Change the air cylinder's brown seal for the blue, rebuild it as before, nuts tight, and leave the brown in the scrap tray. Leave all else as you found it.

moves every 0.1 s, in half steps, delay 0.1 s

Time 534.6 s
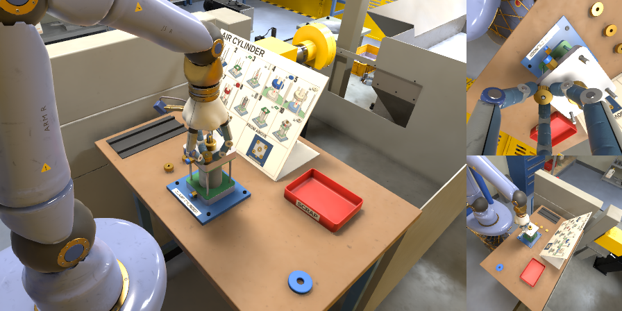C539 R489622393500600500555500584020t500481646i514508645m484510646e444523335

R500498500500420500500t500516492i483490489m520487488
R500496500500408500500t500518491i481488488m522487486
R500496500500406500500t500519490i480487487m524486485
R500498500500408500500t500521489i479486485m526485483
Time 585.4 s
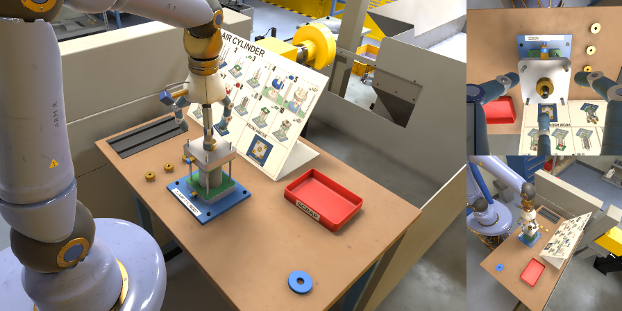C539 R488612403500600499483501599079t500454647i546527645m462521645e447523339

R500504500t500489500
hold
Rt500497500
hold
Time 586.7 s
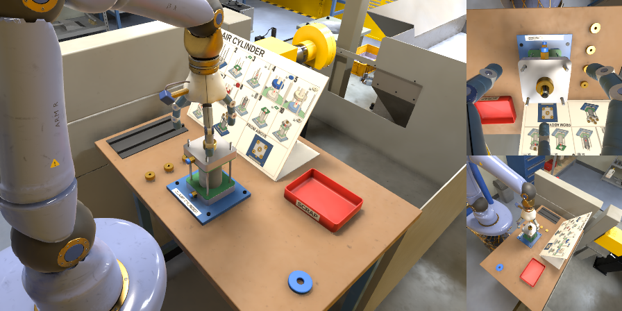C539 R488613403500600499483501599125t500429647i561535647m439535647e447523339

hold
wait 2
R502504498500504500500
R504508498500510500500
R506510497500514500500
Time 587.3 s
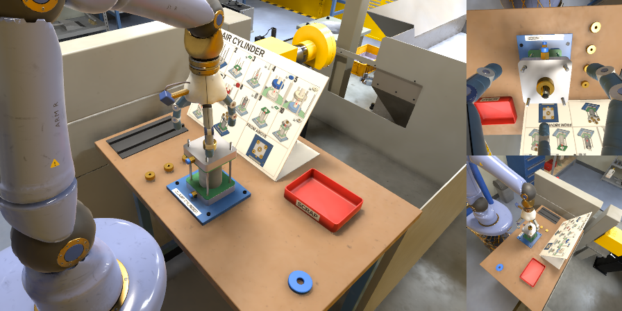C539 R489614403500600499487501599126t500429647i561535647m439535647e447523340

R506512497500516500500
R506516499500520500500
R506518499502520500500
R502518500502518500500
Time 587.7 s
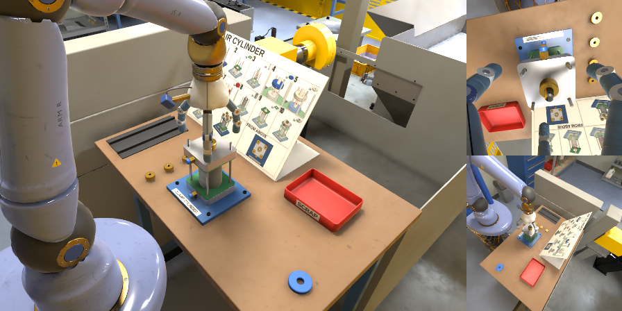C539 R490617403500600500501500600126t500429647i561535647m439535647e448524341

R500518500500514500500
R500520500
R500520500500502500500
R498518500
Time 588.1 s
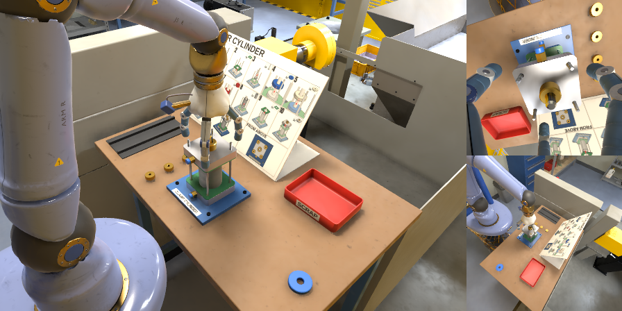C539 R490622403499600499508501600126t500429647i561535647m439535647e449524342

R498518500
R500516500
R500514498
R500512498
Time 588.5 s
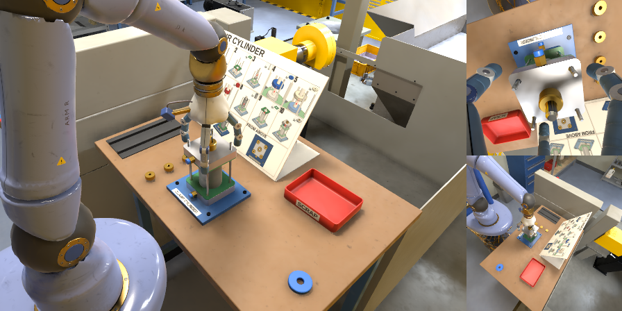C539 R490625403500600500508500600126t500429647i561535647m439535647e450525343

R500508500
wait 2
Rt500502500i499500500
Rt500508500i494497500m505498499
Rt500512500i490494500m509495500
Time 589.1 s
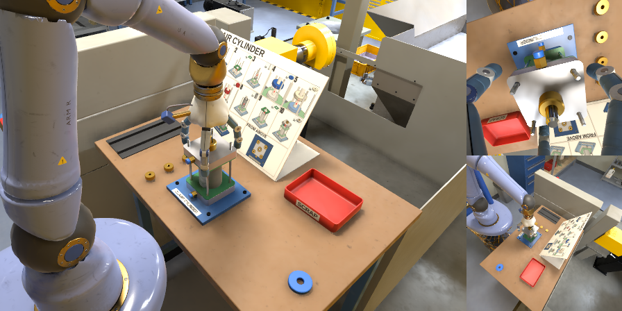C539 R490627403500600500508500600124t500430647i561535647m439535647e451525344

Rt500510500i490494500m509495500
Rt500506500i491495500m510494500
R500500498t500497500i498499500m501499500
Rt500502501i488493501m511493501
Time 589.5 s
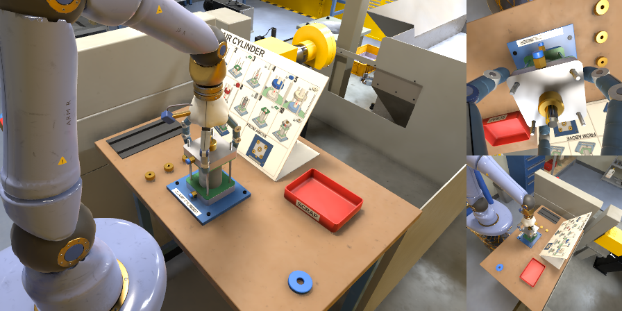C539 R490627403500600500508500600105t500440647i553531647m447531647e451525344

Rt500514500i476486498m524486498
Rt500522499i470482496m530482496
Rt500521498i471482495m528483495
Rt500521498i471481495m526482495
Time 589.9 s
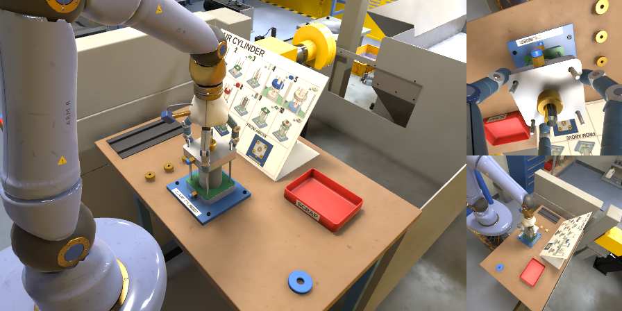C539 R490626403500600500507500600097t500442647i548530647m454529647e451525344

R496502496t500522498i471479494m526482495
Rt500523498m526481494
Rt500522498i474480495m524482495
Rt500521498i475480495m522482495
Rt500519498i477481496m520483496
Rt500518499i478481497m519484497
Rt500517499i480482497m517485497
Rt500516500m516485498
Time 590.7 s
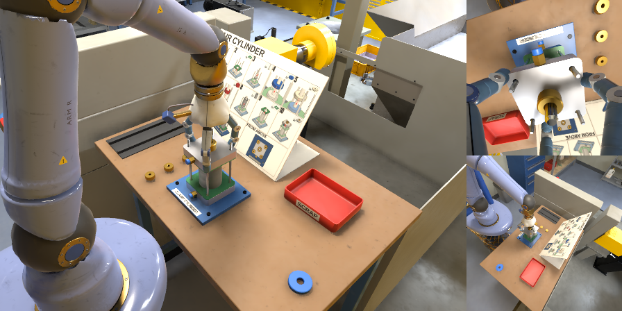C539 R490626403500600500507500600096t500442647i546533646m455530646e451525344

Ri481483498
Rt500517499i479481497m519484497
Rt500518498i479482497
Rt500519498i477480496m521483496
Rt500519499i478481497m520484497
Rt500517499i479482497m518485497
Rt500515500i481483498m516486498
R498500498t500514499i483484498m515487498
R500498500i482483498m516486498
R502496500t500516500i481483498m517486498
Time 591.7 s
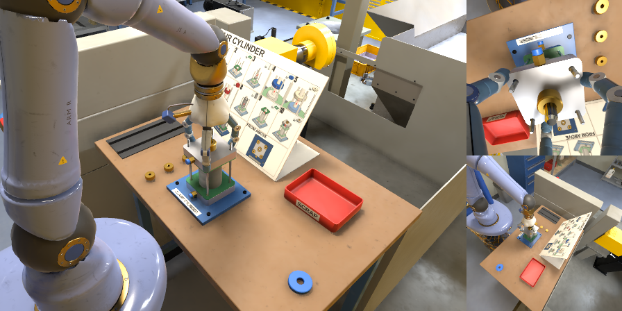C539 R491626403500600500507500600096t500442646i546532646m456530646e451525344

R500494500t500517500i480483498m517486498
R498494498t500516500i480484498m515488498
R490492497t500513499i479483498m512490498
R488490495t500510499i481484498m508492499
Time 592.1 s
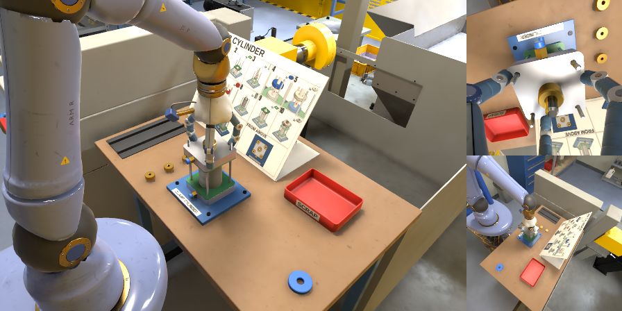C539 R492625404500600500506500600092t500445647i548533647m460526646e451525344

R492488495t500507500i486486499m505494500
R492490495t500505500i489489500m503496500
R496498500t500501500i503499500m496500500
R498494502t500496500i510505501m490504501
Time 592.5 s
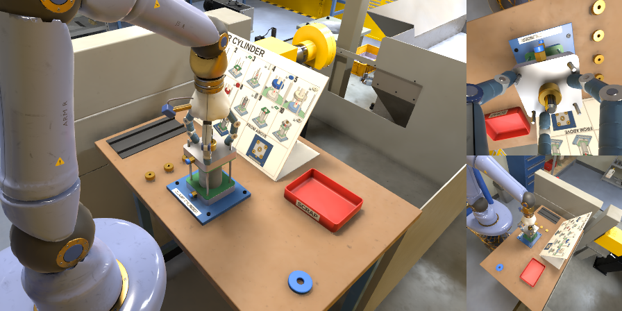C539 R491623403500600500507500600077t500449647i537522646m462523646e450524343

R500500500500500500500t500496500
Rm495503500
Rt500499500
hold
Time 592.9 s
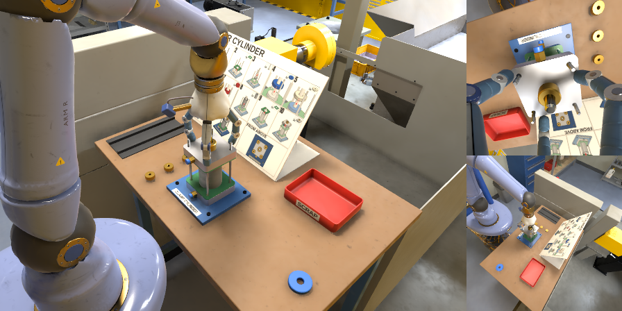C539 R491623403500600500507500600092t500446647i547527647m453527647e450524343

Rt500501500
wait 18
Rt500495500i505503500m496503500
R500498500t500489500i510505500m491505500
Rt500484500i514508500m487508500
Rt500487500i511507500m488507500
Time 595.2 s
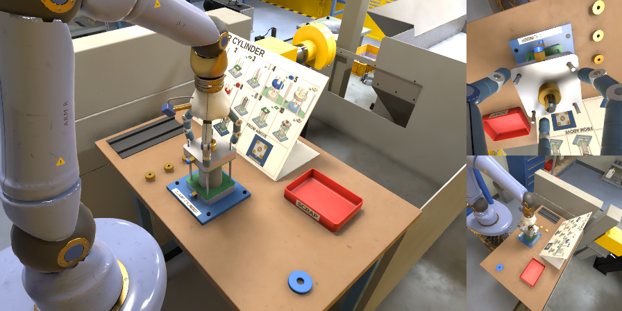C539 R491622403500600500507500600112t500435647i556532647m445532647e450524343

hold
hold
hold
hold
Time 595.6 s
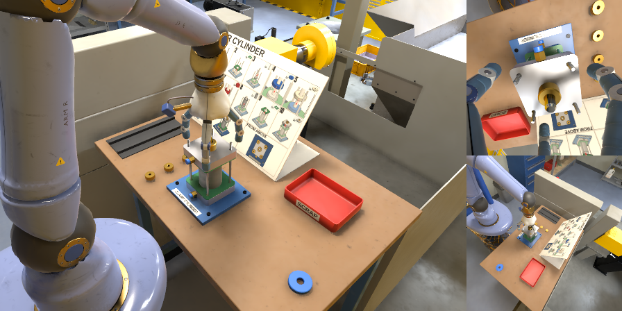C539 R491622403500600500507500600128t500428647i562536647m438536647e450524343

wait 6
R498500500500496500500
R496500500500492500500
R492500499500486500500
R490500499500480500500
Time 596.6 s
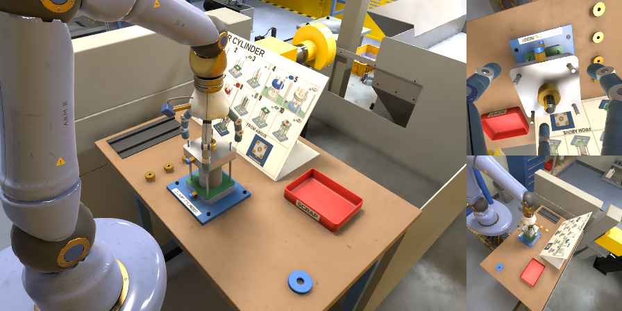C539 R490622403500600500503500600128t500428647i562536647m438536647e449524342

R490504499500474500500
R492508499500472500500
R496512500500478500500
R498516500500488500500
